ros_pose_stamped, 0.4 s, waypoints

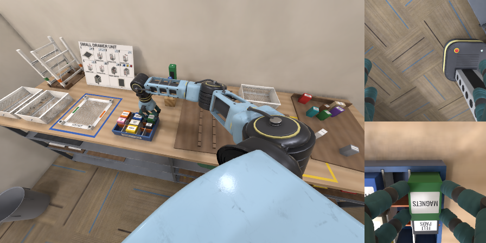R 560 -211 858, 0 0 -100, -80 -60 0, 31, tips 19 -24 130, 19 24 131, -19 23 131, -19 -24 131. L 378 426 1142, 0 0 -100, 0 -100 0, 112, tips 19 66 131, 19 -66 131, -19 -66 131, -19 66 131. Base. Head -41 53. Camera 109 -48 1398, 45 -40 -80, -66 -75 0
right_pose: {position: {x: 0.5599, y: -0.2109, z: 0.8581}, orientation: {x: 0.894, y: -0.448, z: -0.001, w: 0.002}}
right_gripper: {position: 0.0311}
right_thumb: {thumb_x: 0.0186, thumb_y: -0.0237, thumb_z: 0.1303}
right_index: {index_x: 0.0186, index_y: 0.0236, index_z: 0.1309}
right_middle: {middle_x: -0.0186, middle_y: 0.0235, middle_z: 0.1309}
right_ring: {ring_x: -0.0186, ring_y: -0.0238, ring_z: 0.1307}
left_pose: {position: {x: 0.3776, y: 0.4264, z: 1.1421}, orientation: {x: 1.000, y: 0.000, z: -0.001, w: 0.001}}
left_gripper: {position: 0.1117}
left_thumb: {thumb_x: 0.0186, thumb_y: 0.0661, thumb_z: 0.1311}
left_index: {index_x: 0.0186, index_y: -0.0661, index_z: 0.1310}
left_middle: {middle_x: -0.0186, middle_y: -0.0661, middle_z: 0.1310}
left_ring: {ring_x: -0.0186, ring_y: 0.0661, ring_z: 0.1310}
base: {forward: 0.0000, left: 0.0000, turn_left: 0.000}
head: {pan: -0.724, tilt: 0.921}

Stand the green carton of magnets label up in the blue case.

right_pose: {position: {x: 0.5598, y: -0.2103, z: 0.8460}, orientation: {x: 0.894, y: -0.448, z: -0.001, w: 0.001}}
right_gripper: {position: 0.0161}
right_thumb: {thumb_x: 0.0186, thumb_y: -0.0096, thumb_z: 0.1263}
right_index: {index_x: 0.0186, index_y: -0.0003, index_z: 0.1219}
right_middle: {middle_x: -0.0186, middle_y: -0.0005, middle_z: 0.1218}
right_ring: {ring_x: -0.0186, ring_y: -0.0009, ring_z: 0.1221}
left_pose: {position: {x: 0.3775, y: 0.4264, z: 1.1421}, orientation: {x: 1.000, y: 0.000, z: -0.001, w: 0.001}}
base: {forward: 0.0000, left: -0.0001, turn_left: 0.000}
head: {pan: -0.721, tilt: 0.920}
